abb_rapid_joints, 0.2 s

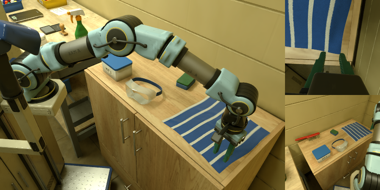R joints 98 59 -15 56 14 67 -64, -17 -810 48, 1 1 -100, -74 -67 -1, 30. Torso joints 705. Camera -486 -596 688, 76 7 -65, 9 -100 -1
MoveAbsJ [98.1,58.9,-14.9,56.4,14.2,66.7,-64.0], vmax, fine, tool0;
g_MoveTo 30.0;
Set_torso [705.0];

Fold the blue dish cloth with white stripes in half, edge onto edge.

MoveAbsJ [99.3,62.7,-14.6,52.1,14.4,66.7,-64.1], vmax, fine, tool0;
